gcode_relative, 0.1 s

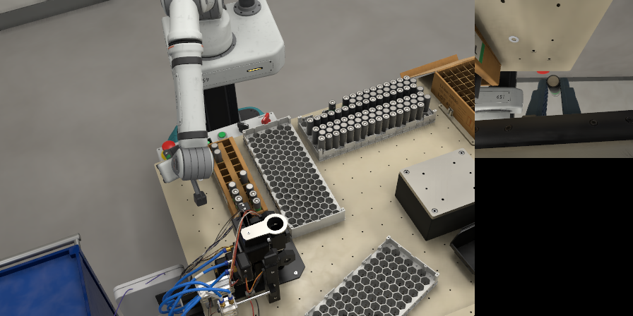R 532 -168 62, -66 -22 -72, 31 -95 0, 17. Camera 1484 -107 1144, -65 6 -76, 21 97 -9

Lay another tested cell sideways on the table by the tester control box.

G91 G1 X-0.2 Y-0.4 Z-7.5 A0.0 B0.0 C0.0 S0.0
